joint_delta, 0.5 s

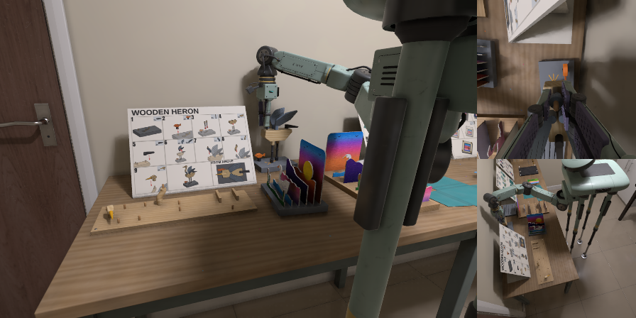R joints 29 106 -78 73 -78 105 -49, 804 92 199, 0 0 -100, 99 11 0, 16. Torso joints 617. Base. Camera -156 398 364, 93 -19 -31, -20 -98 1

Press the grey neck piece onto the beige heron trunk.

R504512473502520478496492
